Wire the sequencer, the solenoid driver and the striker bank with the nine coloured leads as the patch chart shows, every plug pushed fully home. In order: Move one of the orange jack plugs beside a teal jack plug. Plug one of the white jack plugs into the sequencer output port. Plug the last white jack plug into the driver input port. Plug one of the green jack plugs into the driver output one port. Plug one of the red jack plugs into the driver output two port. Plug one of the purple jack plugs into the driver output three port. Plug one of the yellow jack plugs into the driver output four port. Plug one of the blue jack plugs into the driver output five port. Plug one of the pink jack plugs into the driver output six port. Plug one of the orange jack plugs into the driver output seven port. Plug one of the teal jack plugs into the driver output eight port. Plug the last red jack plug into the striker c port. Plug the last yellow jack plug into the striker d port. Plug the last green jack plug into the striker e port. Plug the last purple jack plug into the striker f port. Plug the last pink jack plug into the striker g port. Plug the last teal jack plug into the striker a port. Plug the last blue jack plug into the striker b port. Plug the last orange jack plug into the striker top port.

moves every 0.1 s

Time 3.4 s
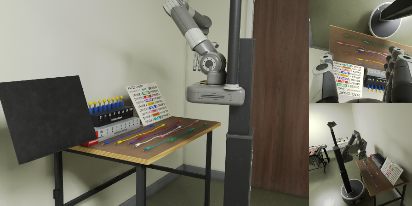C509 R578532829500600500468500405152t500408676i530590678m500590678r470590678e526444747

hold
R500502500
R500509500e500509500
R500517500e500518499
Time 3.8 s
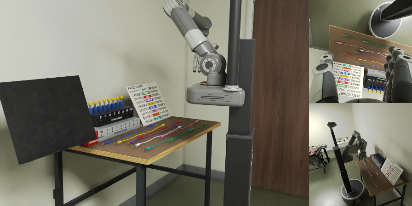C509 R578535829500600500468500405152t500408676i530590678m500590678r470590678e526446747

R500523500e500522500
R500526500e499522502
R500523500e499521501
R500520500e499520500
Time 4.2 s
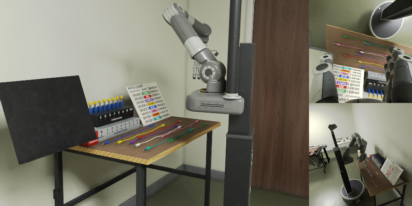C509 R578545829500600500468500405152t500408676i530590678m500590678r470590678e526456747

R500518500e500519499
R500519500e500520499
R500518500e501520499
R500512500e501516498
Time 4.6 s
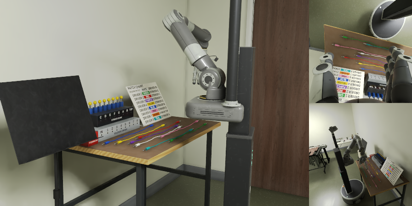C509 R578553829500600500468500405152t500408676i530590678m500590678r470590678e526465747

hold
hold
hold
hold
hold
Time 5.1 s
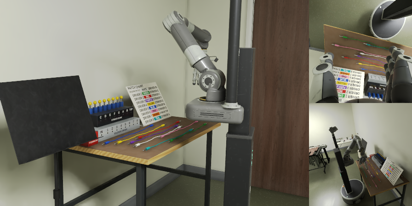C509 R578554829500600500468500405152t500408676i530590678m500590678r470590678e526466747

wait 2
R499501499500499500500
R499502499499497501500
R498502498499496501500
R498503498499495501500
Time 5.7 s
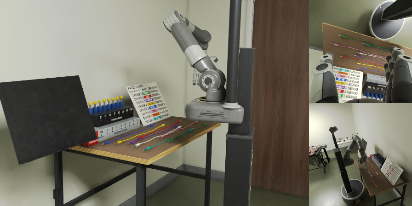C509 R578554829499600499471499404152t500408676i530590678m500590678r470590678e527466747

R497503498499494501500e501501501
R497504498499493502500
R496505497498492502500
R496505496498491502500e503498502
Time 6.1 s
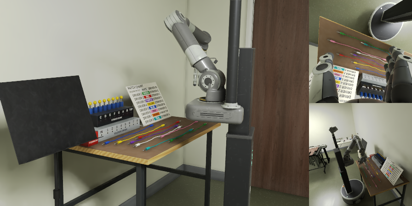C509 R576556827497600497482496402152t500408676i530590678m500590678r470590678e529465747

R494505496498489503500e503499502
R493505495498488503500e505498502
R494506495498487504500e506498501
R493506494498486504500e506497502
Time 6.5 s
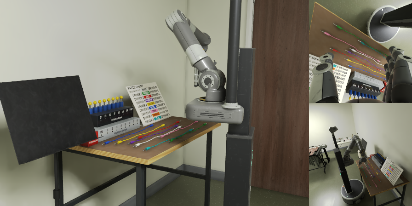C509 R573558825493600493501493400152t500408676i530590678m500590678r470590678e530464748

R492506494497485504500e507497502
R491506494498484505500e507497502
R491506494498483506500e507497501
R491505493498483506500e508496501
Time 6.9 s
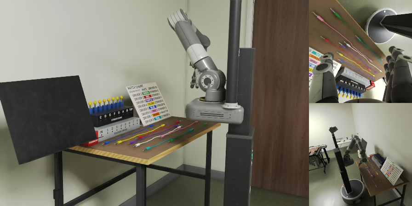C509 R569561822488598487526490404152t500408676i530590678m500590678r470590678e533463748

R490505492499482506500e509495500
R489505492499480507500e508496500
R488505492499479507500e509496501
R488504492499479508500e509496500
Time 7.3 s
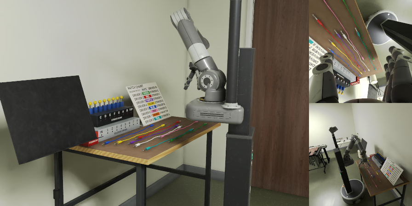C509 R565563819484597481554493416152t500408676i530590678m500590678r470590678e537461748

R488504491499478508500e509496500
R488503490500477509500e510495500
R487502490501476509500e510495499
R487502490501475509500e509496499
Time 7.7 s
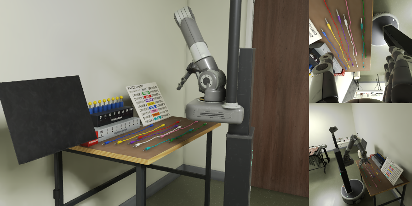C509 R559565815479594474581502441152t500408676i530590678m500590678r470590678e541459748

R486502490501474510500e510496500
R486502490502474511500e510496499
R487502490502473510500
R486501490503472510500
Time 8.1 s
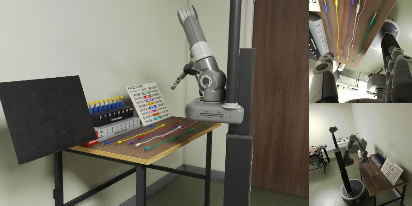C509 R553566810477592468596517479152t500408676i530590678m500590678r470590678e545457747

R486501491503471511500
R487501490504470511500
R487501491504470511500
R487500491504469511500
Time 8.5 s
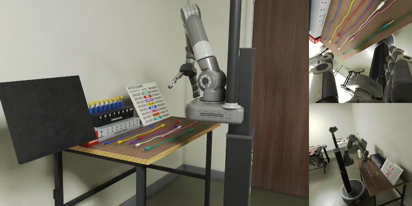C509 R547566805478590462591533525152t500408676i530590678m500590678r470590678e549456746

R486500491505468511500
R487500491505467511500e510495496
R487499491505467512500e511496497
R487499493505467512500e509496497
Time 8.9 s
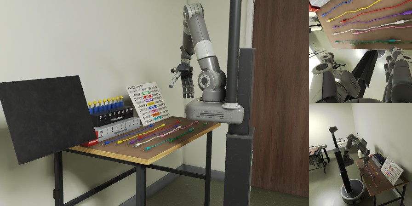C509 R541566801482590459560543568152t500408676i530590678m500590678r470590678e553454745

R487499493505467511500e507497496
R487498492506467511500e507497495
R487497492505467511500e507496494
R488497493505467511500e507497495
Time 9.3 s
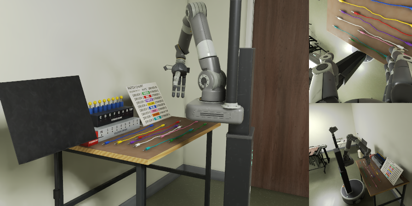C509 R535565798488590459510542590152t500408676i530590678m500590678r470590678e556452742

R488497494505467511500e506497495
R487496493505467511500e506497494
R487495493505468510500e506497494
R488495494505468509500e505497494
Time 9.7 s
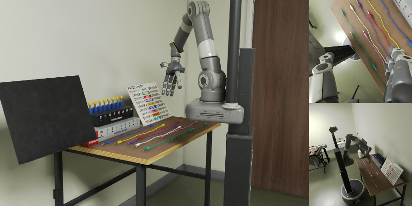C509 R530564795493592462458532585152t500408676i530590678m500590678r470590678e559451740

R488495495505468509500e505497494
R488495494504469509500e505497494
R489495494504469508500e505498494
R489494495504470508500e505497493
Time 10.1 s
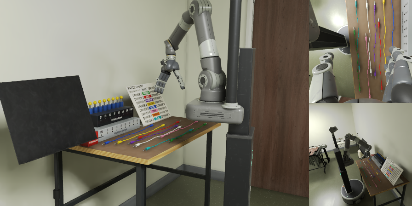C509 R525562793499594466419519555152t500408676i530590678m500590678r470590678e561450737

R489494495504471507500e504497493
R489494495504471507500e504498493
R490494495504472506500e504498493
R490493495504473505500
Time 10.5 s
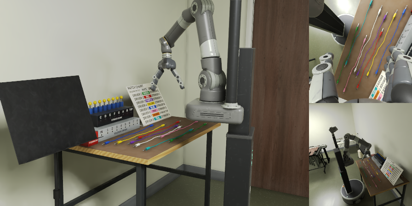C509 R520559791503596473401507514152t500408676i530590678m500590678r470590678e563448734

R490494496503474505500
R490494496503475505500
R491494496503476504500
R491494496503477503500
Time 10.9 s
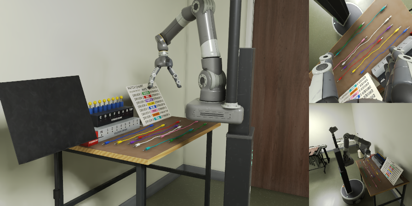C509 R516556789505598479403500475152t500408676i530590678m500590678r470590678e564448730

R491495497503478503500e505499496
R492495497503479503500
R494495497503481502500
R492495496502482502500
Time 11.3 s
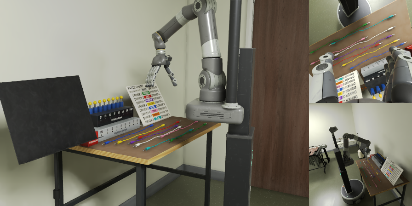C509 R513554788507599485417498445152t500408676i530590678m500590678r470590678e565447728

R492496497502483502500
R494496498502484501500
R495496497502486501500
R494497498502488501500
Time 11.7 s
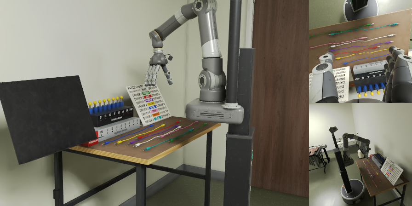C509 R509552787508599490433498426152t500408676i530590678m500590678r470590678e566447726

R495497498502489501500
R496497499501490501500
R497498499501492500500
R497499499501494500500
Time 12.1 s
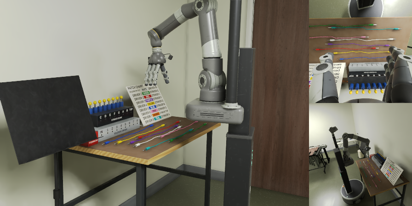C509 R508551786508599494445499416152t500408676i530590678m500590678r470590678e566446725

R498499499501495500500
R499499499501496500500
hold
hold
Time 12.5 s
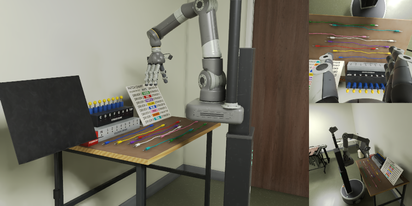C509 R507551786509600495450500413152t500408676i530590678m500590678r470590678e566446724

hold
B500500497
B499500488
B497500475
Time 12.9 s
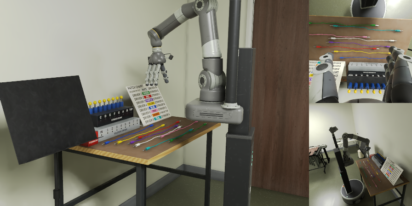C509 R509551788509600495448500415152t500408676i530590678m500590678r470590678e566446724

B496500462
B495500450
R500500501 B494500441
R501500501 B493500434
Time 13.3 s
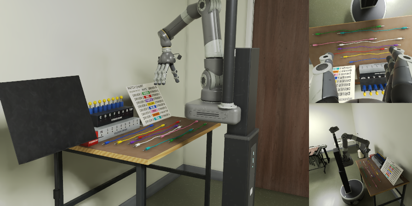C509 R525551799508600494435500424152t500408676i530590678m500590678r470590678e571446727

B493500429
B492501426
B492501426
B492500429
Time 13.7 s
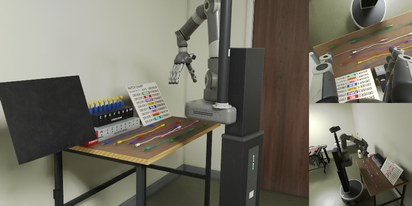C509 R551551809506600492419500441152t500408676i530590678m500590678r470590678e579446729

B493500433
B494500440
B495500450
B496500461
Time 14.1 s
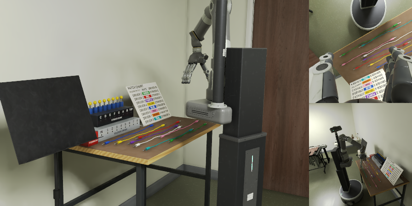C509 R572551814504600491410500455152t500408676i530590678m500590678r470590678e586446729

B497500473
R499499500 B499500487
R498499500 B503500495
R498500500 B513500494
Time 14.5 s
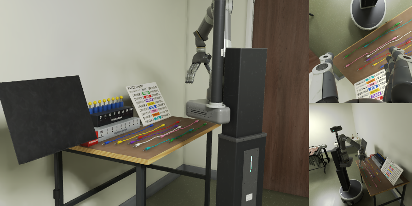C509 R576550815504600491409500459152t500408676i530590678m500590678r470590678e588446730

B526500488
B538500482
B548499477
B556499472
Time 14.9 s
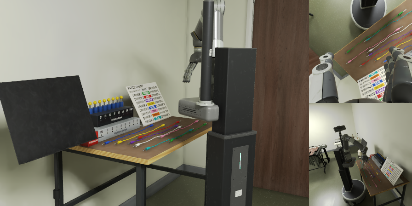C509 R573551831504600491406500465152t500408676i530590678m500590678r470590678e581446743

B560499471
B562498469
R501500500 B561498469
B556499473
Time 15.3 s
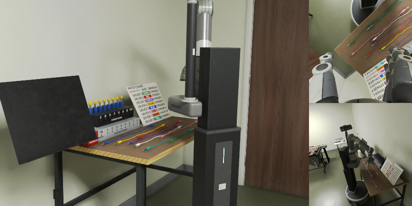C509 R571551856503600491404500474152t500408676i530590678m500590678r470590678e570446767

B549499476
B540499479
B529500485
R500499499 B516500493
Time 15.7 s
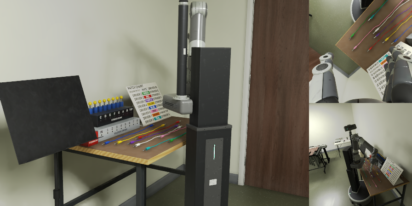C509 R570551870502599490402500479152t500408676i530590678m500590678r470590678e564446784

B506500499
B501500509
B500500520
R499501500 B501500532
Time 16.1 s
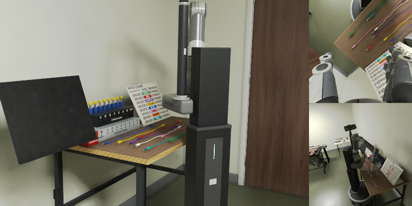C509 R565551871503600491403500475152t500408676i530590678m500590678r470590678e563446785

B503500542
R499500500500499500500 B504500552
B504500560
R499500500 B504500566
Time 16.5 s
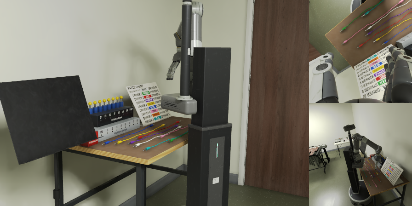C509 R545551870504600491409500459152t500408676i530590678m500590678r470590678e558446785

B504500571
B504500575
B505500577
B505500577
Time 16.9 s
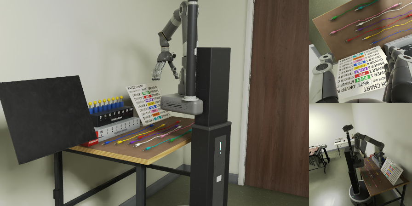C509 R518551864506600492421500439152t500408676i530590678m500590678r470590678e550446784

B505500575
B505500572
B505500567
B504500561
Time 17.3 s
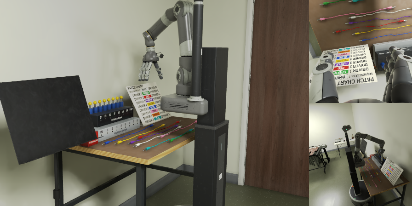C509 R495551853508600494436500423152t500408676i530590678m500590678r470590678e543446782

B503500553
B503500543
B503500533
B502500523
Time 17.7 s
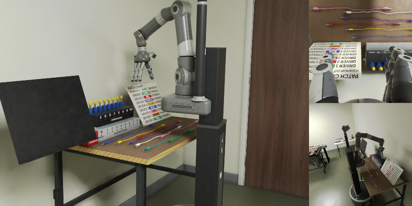C509 R483551844508600495446500416152t500408676i530590678m500590678r470590678e539446779

B501500512
R502499501
hold
R500500500
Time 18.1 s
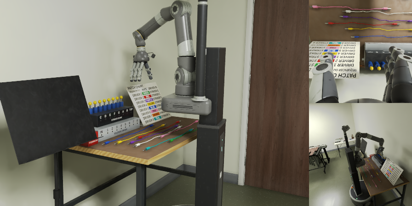C509 R482551843508600495447500415152t500408676i530590678m500590678r470590678e538446779

hold
hold
hold
R490500493501500500500
R477500484502499500500
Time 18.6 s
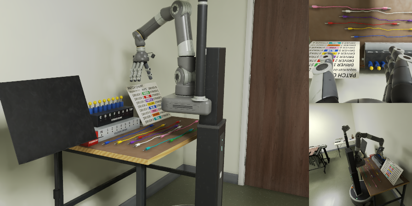C509 R480551842508600495447500415152t500408676i530590678m500590678r470590678e538446779

R465501476503498499500
R457501471503497499500
R452502470503497500500
R451503470504497500500
